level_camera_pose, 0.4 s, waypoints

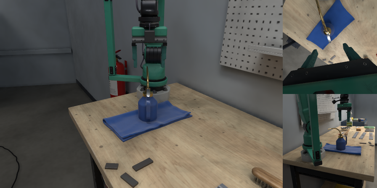R 25 172 674, 0 100 0, 100 0 -2, 83. Camera 415, 0 39 92, 100 1 0
R506543418500600500600500498083

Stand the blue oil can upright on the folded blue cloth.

R506543418500600500600500498080
